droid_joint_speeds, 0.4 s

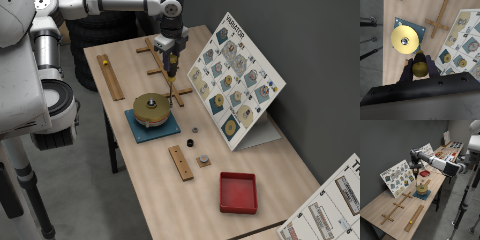R joints -86 110 81 108 68 93 36, 641 216 1085, 0 1 -100, 87 50 0, 31. Torso joints 669. Base. Camera 248 -831 1982, 26 64 -72, 93 -36 3

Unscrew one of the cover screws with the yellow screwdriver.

[-0.01, 0.02, 0.01, 0.01, -0.02, 0.00, -2.19, 1.00, -0.001, 0.000, 0.000, 0.000]
